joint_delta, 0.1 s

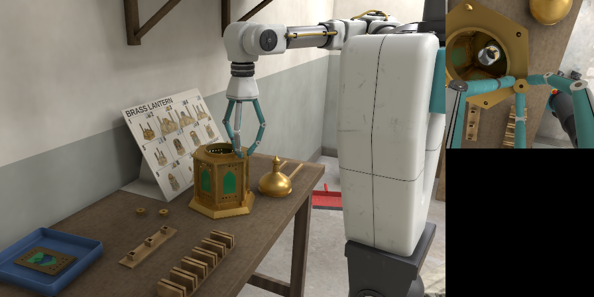R joints 104 65 -98 135 96 -89 -103, 441 -242 178, 0 0 -100, -99 13 0, 18, tips 0 -14 199, 15 9 199, -13 8 199. Torso joints 351. Base. Camera -82 499 511, 59 -74 -33, -79 -62 -1

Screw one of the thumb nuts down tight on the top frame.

R512502490500503503877485t501510497i483491493m515493494 T498 B500500500
